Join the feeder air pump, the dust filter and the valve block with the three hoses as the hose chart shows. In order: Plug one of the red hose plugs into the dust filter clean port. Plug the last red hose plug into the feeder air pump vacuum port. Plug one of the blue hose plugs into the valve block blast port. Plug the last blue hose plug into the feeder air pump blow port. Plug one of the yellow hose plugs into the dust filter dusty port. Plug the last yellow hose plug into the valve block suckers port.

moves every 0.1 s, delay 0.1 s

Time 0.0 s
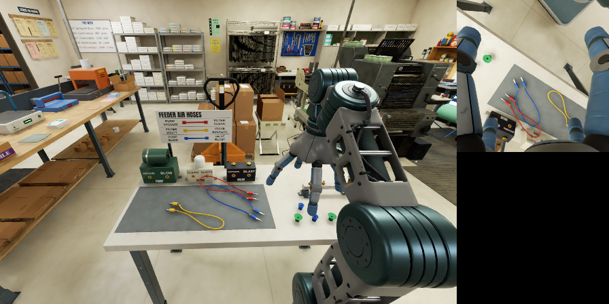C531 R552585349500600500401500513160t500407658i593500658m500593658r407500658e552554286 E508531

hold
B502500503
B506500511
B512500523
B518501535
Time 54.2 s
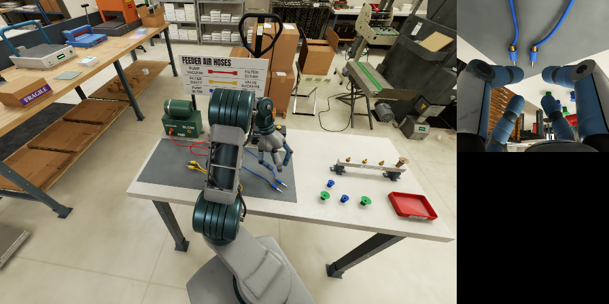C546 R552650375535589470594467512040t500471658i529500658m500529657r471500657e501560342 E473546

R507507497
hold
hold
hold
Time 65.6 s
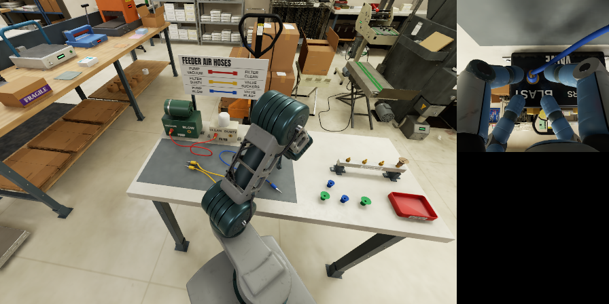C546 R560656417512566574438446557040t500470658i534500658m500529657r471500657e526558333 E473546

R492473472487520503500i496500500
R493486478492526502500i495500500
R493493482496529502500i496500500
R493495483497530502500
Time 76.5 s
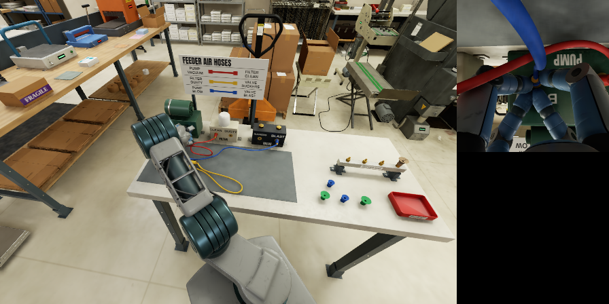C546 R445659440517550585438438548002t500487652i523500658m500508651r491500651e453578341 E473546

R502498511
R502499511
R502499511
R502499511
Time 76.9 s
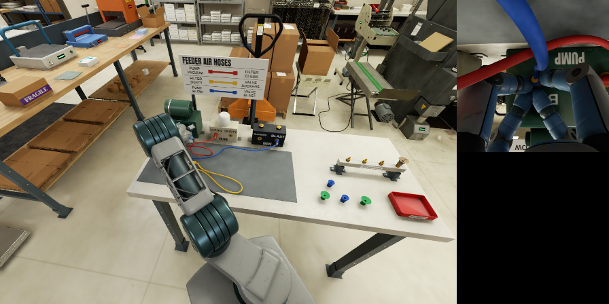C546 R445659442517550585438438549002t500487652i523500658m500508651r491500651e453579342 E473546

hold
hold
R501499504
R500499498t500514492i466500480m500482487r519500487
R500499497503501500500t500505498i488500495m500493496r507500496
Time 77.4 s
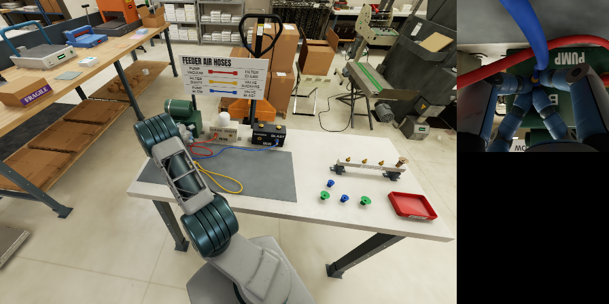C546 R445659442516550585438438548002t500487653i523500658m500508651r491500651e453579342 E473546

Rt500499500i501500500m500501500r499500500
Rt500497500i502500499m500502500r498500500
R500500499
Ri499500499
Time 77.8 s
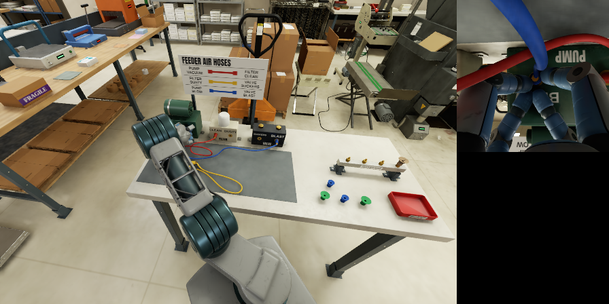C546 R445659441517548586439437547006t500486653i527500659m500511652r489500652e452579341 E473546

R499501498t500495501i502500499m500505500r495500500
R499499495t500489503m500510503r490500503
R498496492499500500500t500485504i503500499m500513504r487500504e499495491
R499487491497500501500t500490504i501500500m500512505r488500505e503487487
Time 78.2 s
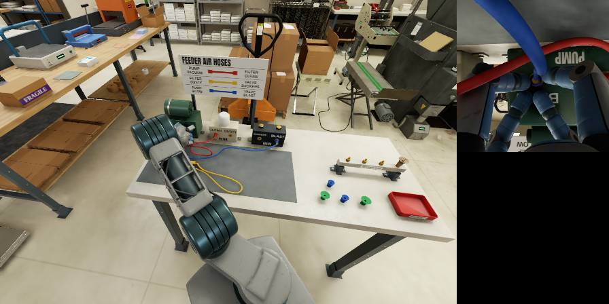C546 R445659440517548586439437547016t500480654i529500658m500515652r484500652e452579340 E473546

R500477489495499501500m500509503r491500503
R502464484490494501500t500500501m500506502
R503457478486488501500r497500501
R508467476487480501500m500502501r498500501
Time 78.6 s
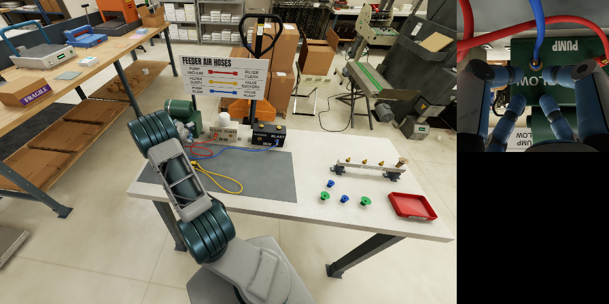C546 R444650435513555582438440550038t500470658i530500658m500527656r473500657e457569333 E473546

R511485478489474500500
R512495480490472499500
R511497480491471499500
R511497480492470498500
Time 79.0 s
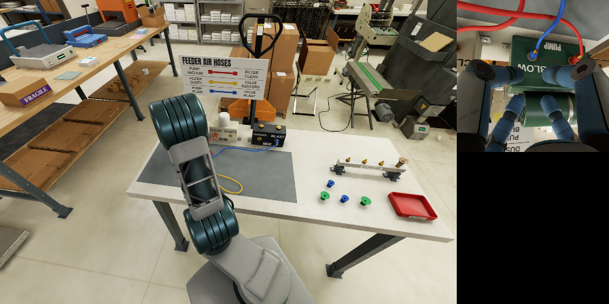C546 R447642425488568572422448535039t500471658i530500658m500529657r471500657e477554324 E473546

R511498481492470497500
R511499481492470497500
R510501481492469496500
R511507481493469495500
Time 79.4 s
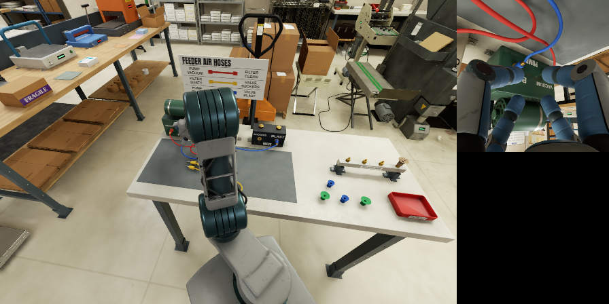C546 R451641416464576554411454504039t500471658i530500658m500529657r471500658e493551324 E473546

R510513481494470495500
R510518481495470494500
R510520481495471493500
R509518482496474494500
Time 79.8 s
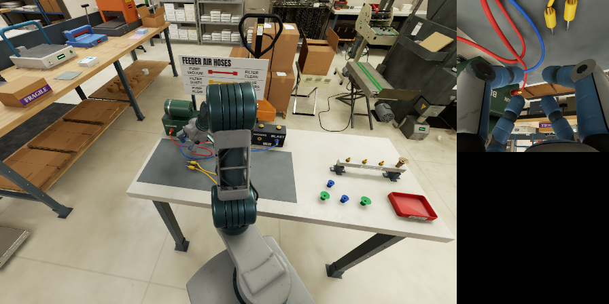C546 R455646407453584528413461468039t500471658i530500658m500529657r471500658e501552332 E473546

R506515485497477495500
R504511489498483496500
R504507493499490497500
R502504496500495499500
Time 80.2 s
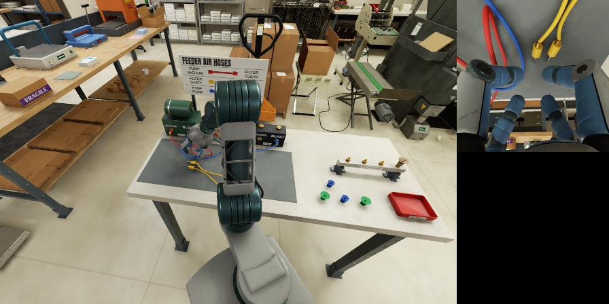C546 R458653400454588508425466443039t500471658i530500658m500529657r471500658e504554340 E473546

hold
hold
hold
R499502500500502501500
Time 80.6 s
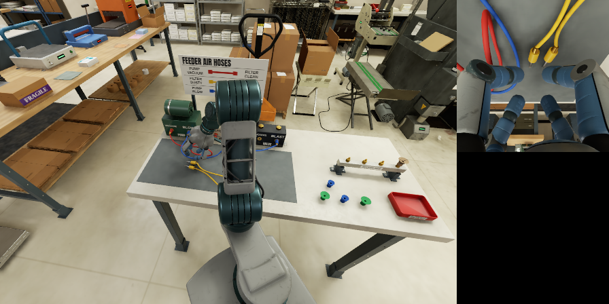C546 R459654398454589506428467439039t500471658i530500658m500529657r471500658e504554340 E473546

R498506501500505503500
R497511502501509505500
R496515502502511507500
R496518501503510507500
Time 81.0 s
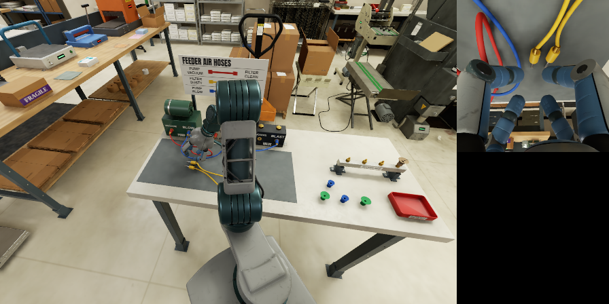C546 R458656399451587510425464444039t500471658i530500658m500529657r471500658e504554341 E473546

R497519501503507506500
R498516501502504505500t500499500
R499511500
R500508499
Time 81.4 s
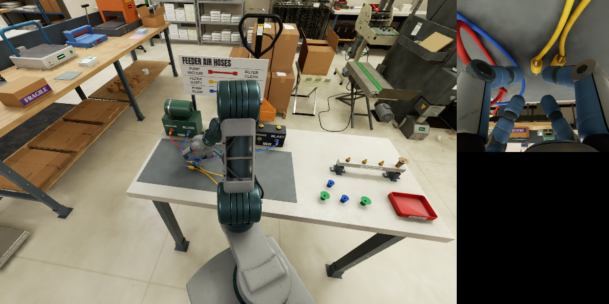C546 R456663400445581519423459451039t500471657i530500658m500529657r471500658e505556345 E473546

R500506498
R500505498
R500505499
R499506499
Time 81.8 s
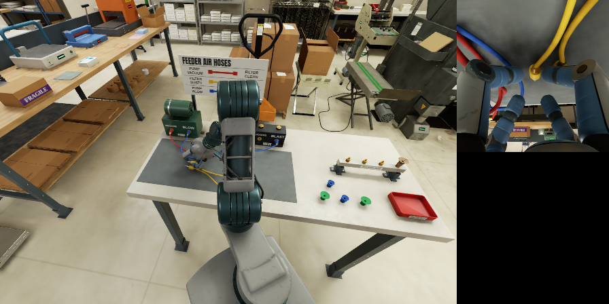C546 R456666399445581519423459452040t500471657i529500657m500529657r471500658e505557347 E473546

R499507498t500505500i495500500m500495500r505500500
R499506499
R499504500t500505500m500495500r505500500
R499502500t500503499i496500498m500495498r505500498
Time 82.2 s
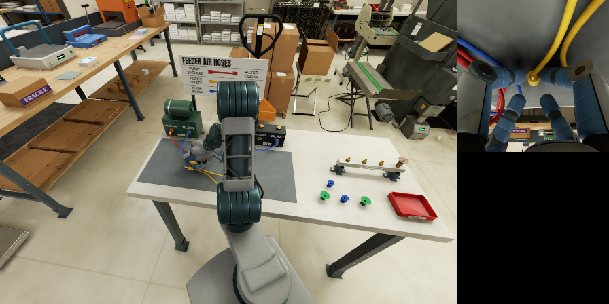C546 R456668399445581519423459452033t500474657i525500657m500526657r474500658e504558348 E473546

Rt500508497i488500495m500487495r513500495
Rt500508497i488500495r513500495
Rt500510496i485500494m500487494r514500494
Rt500518491i474500486m500480488r521500488
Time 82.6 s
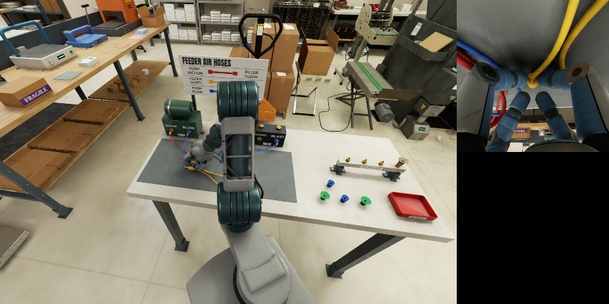C546 R456669399445581519423459452019t500478656i521500656m500516654r484500654e504558348 E473546

Rt500526484i463500474m500471479r529500479
Rt500526484i463500473r526500480
hold
hold
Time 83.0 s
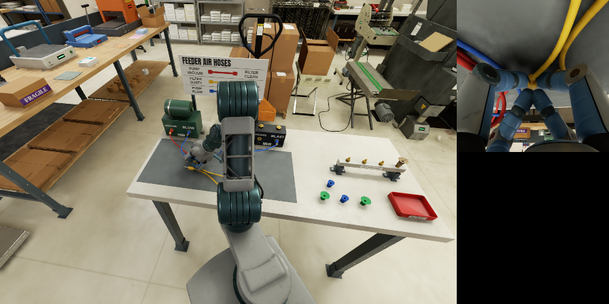C546 R456669399445581519423459452010t500480656i519500655m500509651r492500651e504558348 E473546

R500490500
R501477501500501501500
R507465502500508502500
R515460503501516502500
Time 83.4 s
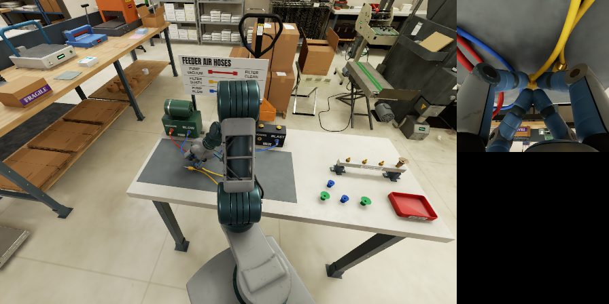C546 R456664399445581520423458452010t500480656i519500655m500509651r492500651e505556345 E473546

R521470505501523503500
R523485507502527503500
R525493508502528503500
R525493507502529502500
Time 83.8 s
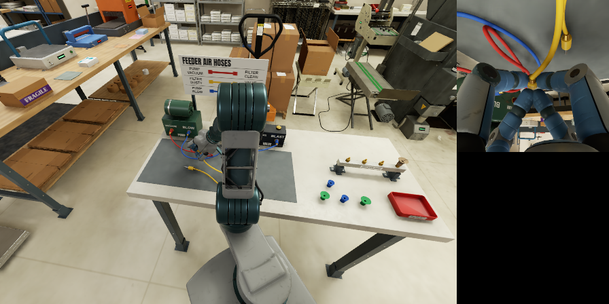C546 R464652401451578538413456478010t500480655i518500655m500509651r492500651e505550328 E473546

R525493507503529502500
R525494507503529502500e480499475
R525494508503529501500e473500477
R524493507504529500500e471501481
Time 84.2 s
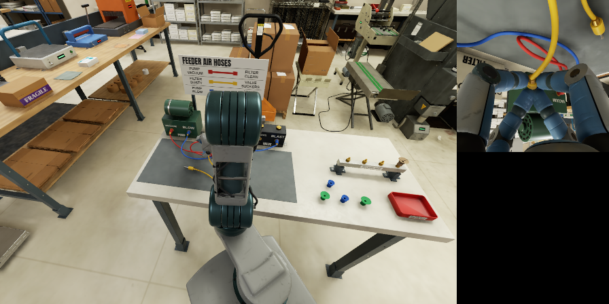C546 R476648405468575559413452514010t500480655i518500655m500509651r492500651e500549317 E473546

R524494508504529500500e472502486
R525497510503529500500e476504495
R523510517503526499500
R519524523503521499500
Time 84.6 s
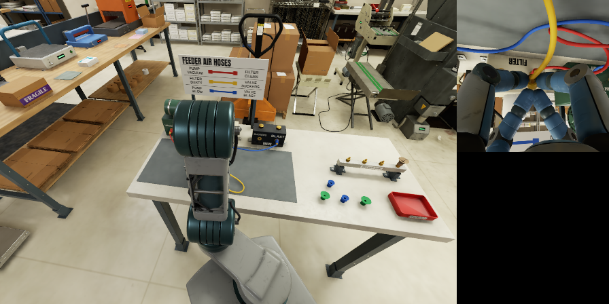C546 R487646409495571570427449546010t500480655i518500655m500509651r492500651e490549312 E473546

R512531524501512499500
R505528519
R502518515
R501509512
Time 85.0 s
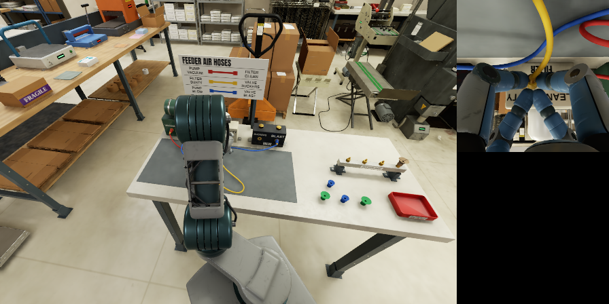C546 R493657418510570571437449559010t500480655i518500655m500509651r492500651e487555327 E473546

R501504510
R501501509
hold
R500500502
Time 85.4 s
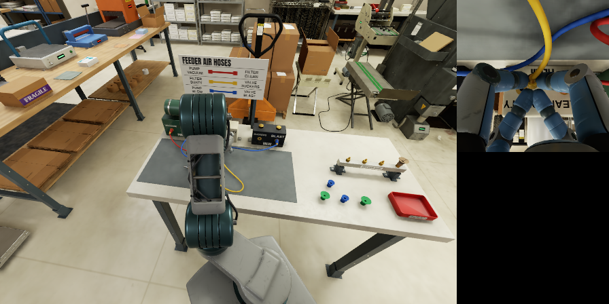C546 R494659423510569571437449559010t500480655i518500655m500509651r492500651e487557332 E473546

R500500500501500500500
hold
hold
hold
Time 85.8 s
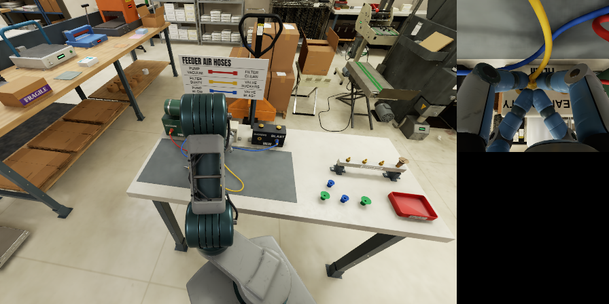C546 R494659424510569572437449558010t500480655i518500655m500509651r492500651e487558333 E473546

hold
hold
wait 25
R501500501
R507500502500499500500
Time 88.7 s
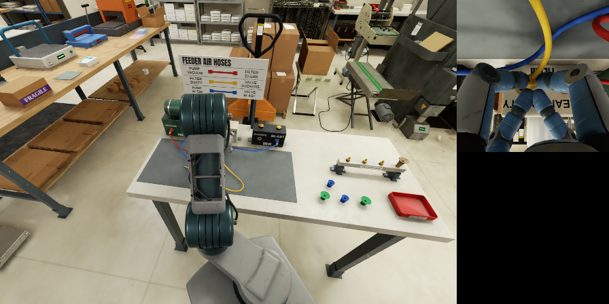C546 R494659424510569572437448558010t500480655i518500655m500509651r492500651e487558333 E473546

R514501504500498500500
R515501505
R510500506
R505500505
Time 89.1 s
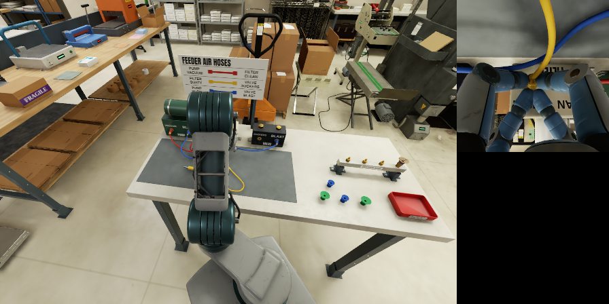C546 R499660425509569572436449557010t500480655i518500655m500509651r492500651e490558334 E473546

R502500505
R501500506
R501500506
R501500506
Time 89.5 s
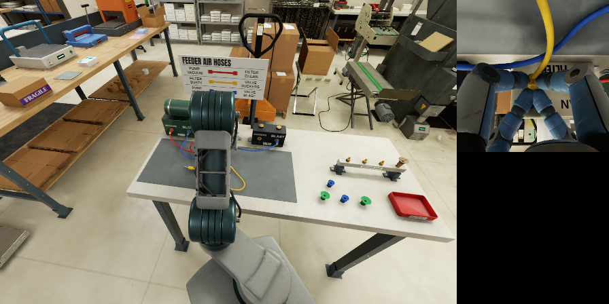C546 R500660428509569572436449557010t500480655i518500655m500509651r492500651e491558336 E473546

R500500505
hold
hold
hold
R501500504
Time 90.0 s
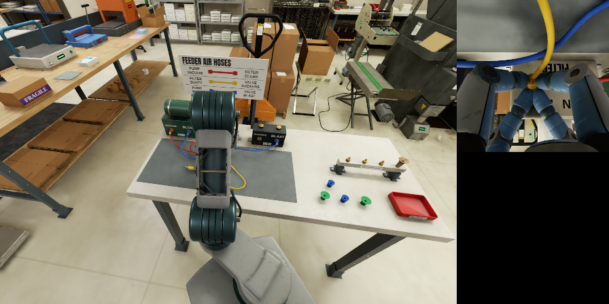C546 R500660429509569572436449557010t500480655i518500655m500509651r492500651e492559337 E473546

R501501506501500500500
R501500506505500499500
R501500505509500498500
R500500503510500498500
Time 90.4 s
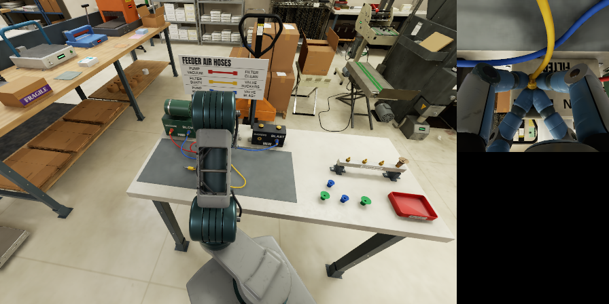C546 R500660431509567574436447556010t500480655i518500655m500509651r492500651e492559339 E473546

R501500503511500499500
R501500504511500499500
R501500505510500499500
R501500507508500499500
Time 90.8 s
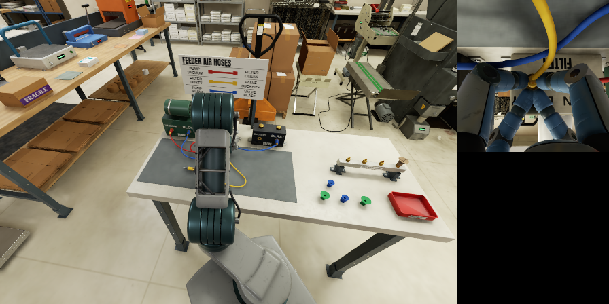C546 R500660431510556582435441548010t500480655i518500655m500509651r492500651e491562341 E473546

R502499508507500499500
R502499510505500499500
R502499511
R502499513
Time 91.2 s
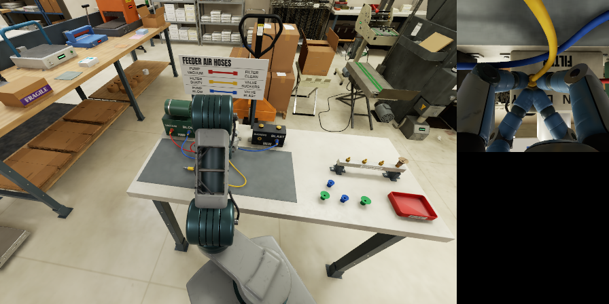C546 R501660432511550586434439544010t500480655i518500655m500509651r492500651e491564343 E473546

R503499514
R503499516
R503499517
R503499518
